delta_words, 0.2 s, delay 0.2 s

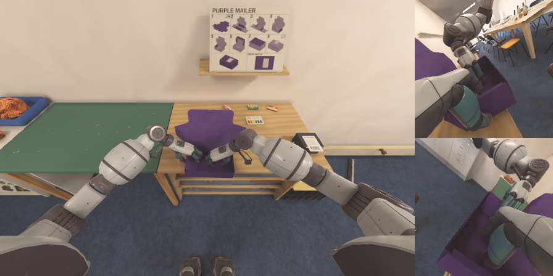R 58 720 410, -2 100 9, -100 -2 -2, 37, tips 20 29 153, 30 86 154, 6 88 154. L -97 702 423, 16 99 0, -99 16 2, 45, tips 22 -27 153, 30 -91 154, 6 -94 154. Base. Head 0 50. Camera 1543, 0 77 64, 100 0 0

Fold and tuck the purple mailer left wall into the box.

R down 1 away 1 open 1t502499501i501501500m500500500 L left 3 down 5 away 1 tipleft 2 close 7t500497500i500503500m500503500 B500500500
